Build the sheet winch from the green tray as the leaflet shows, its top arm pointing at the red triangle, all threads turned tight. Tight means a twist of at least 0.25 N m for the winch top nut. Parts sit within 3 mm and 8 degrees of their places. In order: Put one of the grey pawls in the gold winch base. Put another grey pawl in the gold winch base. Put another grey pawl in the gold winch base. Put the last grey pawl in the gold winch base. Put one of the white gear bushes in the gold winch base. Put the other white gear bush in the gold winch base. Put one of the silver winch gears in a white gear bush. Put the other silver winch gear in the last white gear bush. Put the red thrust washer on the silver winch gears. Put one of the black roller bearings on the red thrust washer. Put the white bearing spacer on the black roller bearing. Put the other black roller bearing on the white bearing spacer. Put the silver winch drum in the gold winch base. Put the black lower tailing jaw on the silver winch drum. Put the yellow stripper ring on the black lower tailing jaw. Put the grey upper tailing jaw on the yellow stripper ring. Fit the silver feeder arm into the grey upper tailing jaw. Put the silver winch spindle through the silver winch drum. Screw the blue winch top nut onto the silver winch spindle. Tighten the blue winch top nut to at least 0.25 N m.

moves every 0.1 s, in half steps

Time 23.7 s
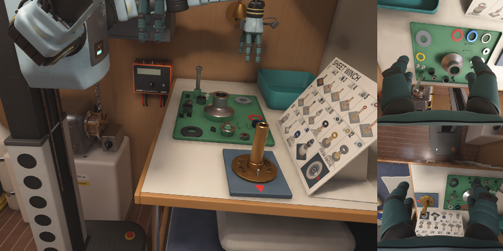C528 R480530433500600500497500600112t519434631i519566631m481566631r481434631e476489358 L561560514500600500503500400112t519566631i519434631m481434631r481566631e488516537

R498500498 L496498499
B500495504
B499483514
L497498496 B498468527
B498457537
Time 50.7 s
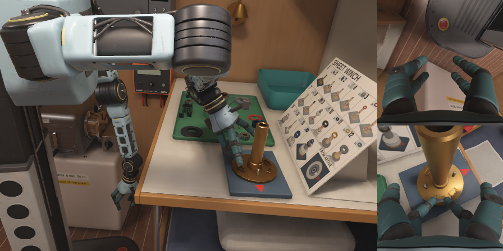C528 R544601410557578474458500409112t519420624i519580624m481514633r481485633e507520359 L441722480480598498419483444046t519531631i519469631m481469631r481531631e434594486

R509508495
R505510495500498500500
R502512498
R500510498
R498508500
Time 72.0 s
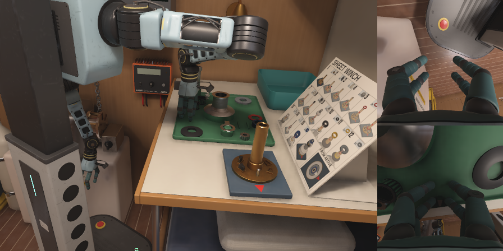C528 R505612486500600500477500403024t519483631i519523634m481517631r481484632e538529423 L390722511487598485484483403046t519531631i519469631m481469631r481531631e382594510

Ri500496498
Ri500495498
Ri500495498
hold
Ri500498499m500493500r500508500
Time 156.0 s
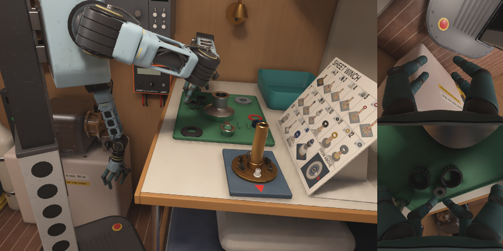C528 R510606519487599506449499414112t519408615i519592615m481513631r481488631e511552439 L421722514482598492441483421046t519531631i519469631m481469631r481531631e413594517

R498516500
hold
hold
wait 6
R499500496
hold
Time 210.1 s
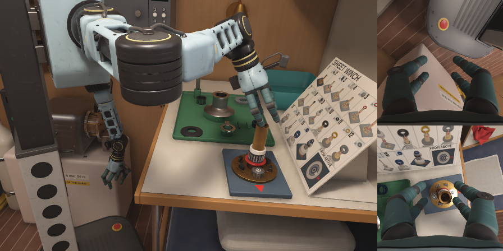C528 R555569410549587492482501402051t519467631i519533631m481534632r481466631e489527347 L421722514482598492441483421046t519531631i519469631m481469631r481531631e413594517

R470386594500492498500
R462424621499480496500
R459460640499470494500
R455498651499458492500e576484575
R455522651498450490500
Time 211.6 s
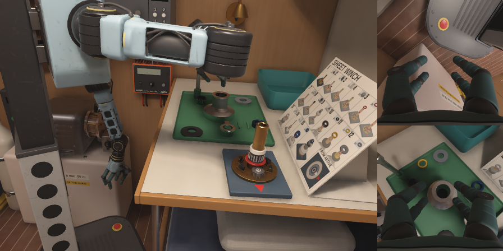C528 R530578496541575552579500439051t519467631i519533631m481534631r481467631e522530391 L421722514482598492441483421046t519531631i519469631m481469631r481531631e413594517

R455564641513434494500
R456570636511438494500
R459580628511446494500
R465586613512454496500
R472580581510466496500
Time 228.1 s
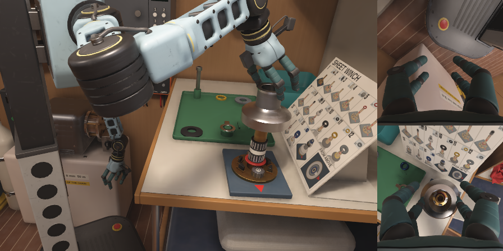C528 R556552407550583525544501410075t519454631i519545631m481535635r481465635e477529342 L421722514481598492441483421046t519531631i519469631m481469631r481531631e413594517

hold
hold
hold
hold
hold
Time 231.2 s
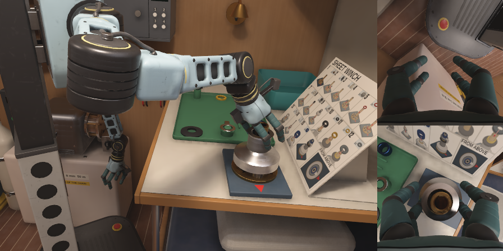C528 R555586407549584524544500410075t519454631i519545631m481535635r481465635e474529341 L421722514482598492441483421046t519531631i519469631m481469631r481531631e413594517

hold
hold
R498508500
R498512500
R498516500
R498518500
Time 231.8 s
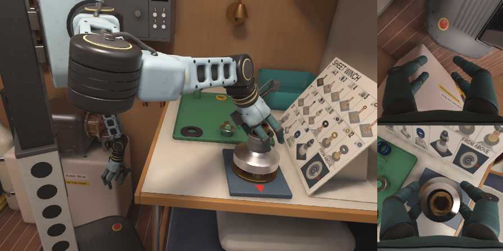C528 R555588407549584524544500410075t519454631i519545631m481535635r481465635e474529341 L421722514482598492441483421046t519531631i519469631m481469631r481531631e413594517

R496518501
R496518501
R496520501
R498520500
R498520500
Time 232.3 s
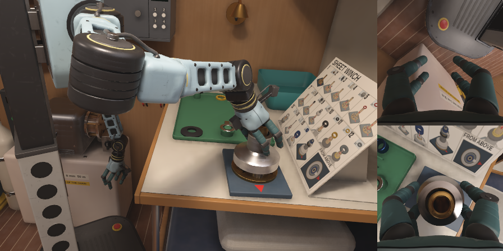C528 R555591407549584524544500410075t519454631i519545631m481535635r481465635e475529341 L421722514482598492441483421046t519531631i519469631m481469631r481531631e413594517

R498518500
R498520500
R498524500
R498526500
R498528500
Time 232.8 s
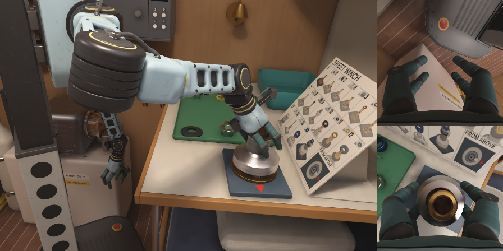C528 R555592408550583524544499410075t519454631i519545631m481536635r481466635e476528341 L420722514482598492441483421046t519531631i519469631m481469631r481531631e413594517

R500528498
R500528498
R500530498
R500530498
R500530498
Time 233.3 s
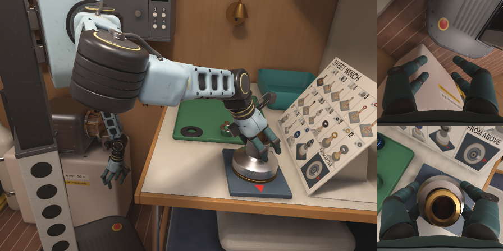C528 R555596407550583524544499410075t519454631i519545631m481536635r481466635e476528342 L420722514482598492441483421046t519531631i519469631m481469631r481531631e413594517

R500530500
R500528498
R500528498
hold
hold
R501512496e500508500
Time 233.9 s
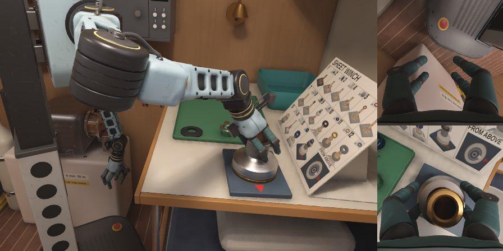C528 R554596408550583524544500410075t519454631i519545631m481537635r481467634e477528342 L420722514482598492441483421046t519531631i519469631m481469631r481531631e413594517

R501498496e496508499
R502494498
R500494498
hold
hold
hold
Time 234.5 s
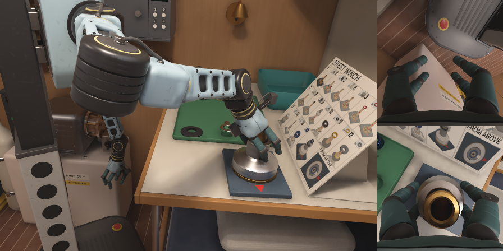C528 R555595407549584524544500410075t519454631i519545631m481535635r481465635e476529342 L421722514481598492441483421046t519531631i519469631m481469631r481531631e413594517

R498500500m500492499r500508499
Rm500499500r500500499
Rt500498500i500502500m500502500r500498500
R496496501t500495500i500505500m500504499r500496499
R496486501t500493500i500508500m500510497r500490498
R496470503t500497500i500504500m500516496r500484496
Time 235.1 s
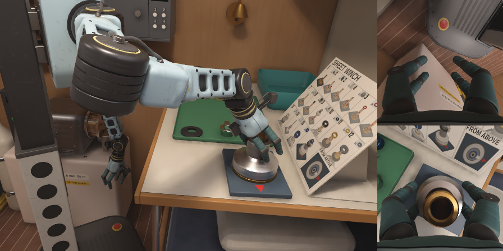C528 R555594407549584524544500410085t519449631i519550632m481541634r481459634e476529342 L421722514481598492441483421046t519531631i519469631m481469631r481531631e413594517

R497434505499498504500t500502500i500499500m500511497r500490497
R495396507497494507500t500506500i500495500m500504498r500496498
R486370516494490511500m500498499r500502499
R474362528492486515500
R452386554489484520500r500502500
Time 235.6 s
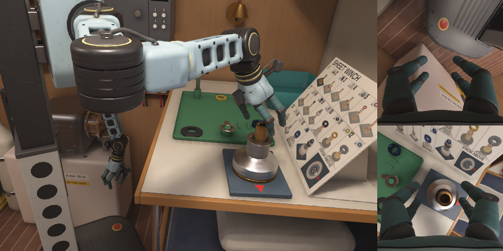C528 R553576409544587523547500412076t519454631i519546631m481547631r481453631e476528342 L421722514481598492441483421046t519531631i519469631m481469631r481531631e413594517

R431422580487482522500m500499500
R418478596484480525500r500501500
R414528600484478525500
R414566600482478525500
R418584596482478525500
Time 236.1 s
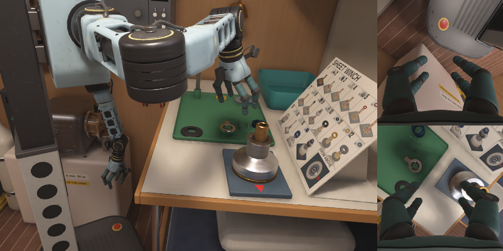C528 R537574429525595517560499420076t519454631i519546631m481546631r481454631e491527348 L421722514481598492441483421046t519531631i519469631m481469631r481531631e413594517

R417594594482478525500e594506572
R419598592482478525500e594508585
R419600592481478521500
R419600592483480519500
R419600592484482517500
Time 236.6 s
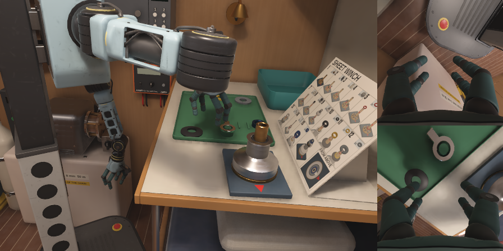C528 R521594447507600506571499430076t519454631i519546631m481546631r481454631e510529366 L421722514481598492441483421046t519531631i519469631m481469631r481531631e413594516

R422596587486484514500
R434578571490488512500
R450558554493492507500
R467536534
R481520519500498502500
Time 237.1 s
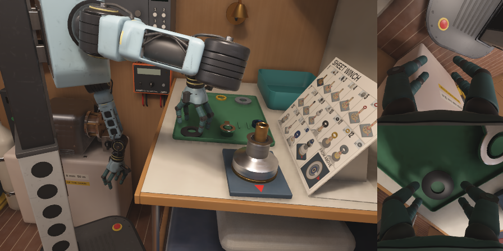C528 R510608459501600500576499435076t519454631i519546632m481546631r481454631e520536385 L421722514482598492441483421046t519531631i519469631m481469631r481531631e413594516

hold
R494504503
hold
R498500500
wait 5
R500500498
hold
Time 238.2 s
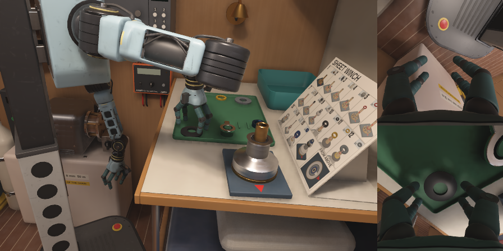C528 R510609460500600500576500435076t519454631i519546631m481546631r481454631e520536386 L421722514482598492441483421046t519531631i519469631m481469631r481531631e413594516

hold
hold
R498502500498494500500t500503500i500497500m500497500r500503500
R498506500498488500500t500504500i500494500m500494500r500507500
R498516498498484500500t500502500i500497500m500497500r500502500
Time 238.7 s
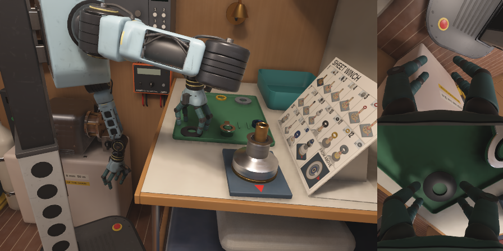C528 R510609460500600500578500438070t519457631i519543632m481543631r481458631e520537386 L421722514482598492441483421046t519531631i519469631m481469631r481531631e413594516

R498522498500484500500t500505500i500492500m500492500r500508500
R498524498500488500500t500499500i500501500m500501500r500499500
R498520498t500499500m500501500
hold
R498506500
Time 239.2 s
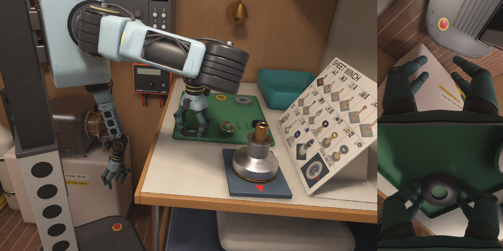C528 R510613459500600499582500443069t519457631i519543632m481542631r481458631e520538387 L421722514482598492441483421046t519531631i519469631m481469631r481531631e413594516

R498502500
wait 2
Rt500511500i500489500m500488500r500512500
Rt500512500
Rm500488500r500512500
Rt500500499i500500499m500498500r500501500
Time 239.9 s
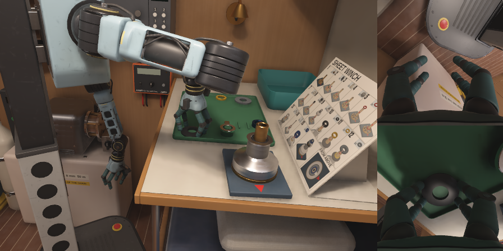C528 R510613460500600500582500443058t519464632i519538632m481537632r481464632e520538387 L421722514482598492441483421046t519531631i519469631m481469631r481531631e413594516

Rt500504499i500492499m500491499r500508499
hold
Rt500506499i500491499m500490498r500510498
Rt500507500i500490499m500489499r500511499
Rt500508499i500489498m500488498r500512498
Rt500508499i500488498m500487498r500513498
Rt500509499i500487498m500486498r500513498
Rt500510499i500486498m500484497r500515497
Ri500485498m500483497r500516497
Rt500511498i500483497m500481496r500518496
R498502498t500512498i500482497m500480496r500519496
R498500498t500513497i500480496m500479495r500520495
Rt499514498i500479496m500477495r500522495
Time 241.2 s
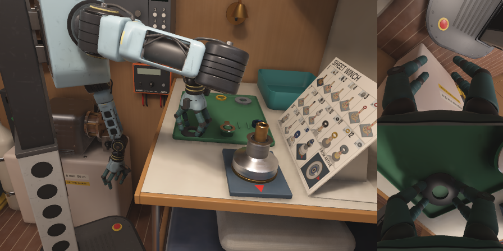C528 R510613459500600500582500443050t519467630i519533631m481533631r481468631e520538387 L421722514482598492441483421046t519531631i519469631m481469631r481531631e413594516

R500498500t499515497i500478495m500476494r500523494
hold
R498496500
hold
R498494500
R498494498
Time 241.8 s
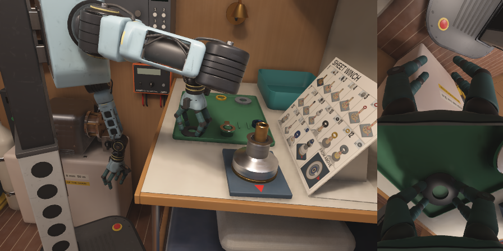C528 R510613460500600500582500443050t519468631i519533631m481533631r481468631e520538387 L421722514482598492441483421046t519531631i519469631m481469631r481531631e413594516

R498486498
R501472494
R518444475500510500500
R537418452500524500500
R556402429500538500500
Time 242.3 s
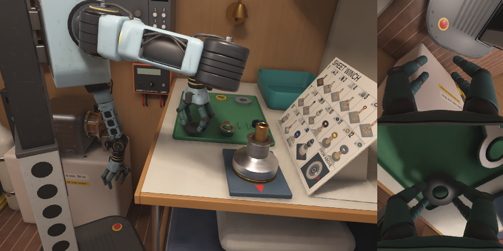C528 R513605456500600500579500439050t519468631i519533631m481533631r481468631e518535382 L421722514482598492441483421046t519531631i519469631m481469631r481531631e413594516

R567400413500548500500
R576402401500558500500
R579406397498564500500
R583410394498568500500
R582412392498572500500
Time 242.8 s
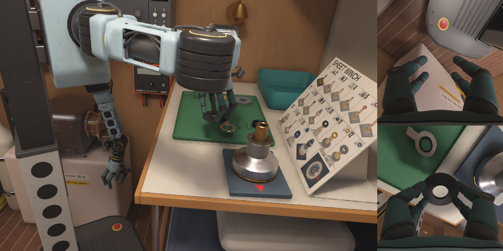C528 R528586437500600500550500414050t519468631i519533631m481533631r481468631e508528363 L421722514482598492441483421046t519531631i519469631m481469631r481531631e413594516

R584414390498570500500
R584418388498568500500
R588428387498564500500
R586442387498558500500
R572470406498544500500
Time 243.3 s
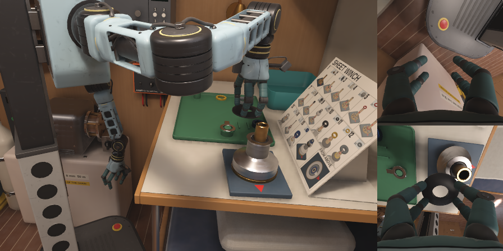C528 R546571415499600500507501400050t519468631i519533631m481533631r481468631e500526355 L421722514482598492441483421046t519531631i519469631m481469631r481531631e413594516

R552498431498530498500
R530514459498518498500
R513516480498510498500
hold
R500504498
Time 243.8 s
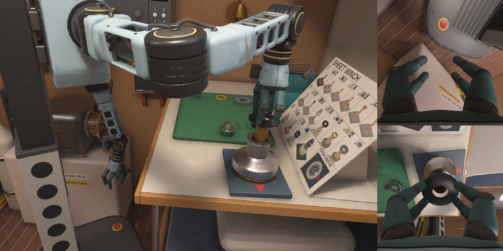C528 R553572406499600500492500400050t519468631i519533631m481533631r481468631e498526354 L421722514482598492441483421046t519531631i519469631m481469631r481531631e413594516

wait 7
R496498503
hold
hold
hold
R494504503
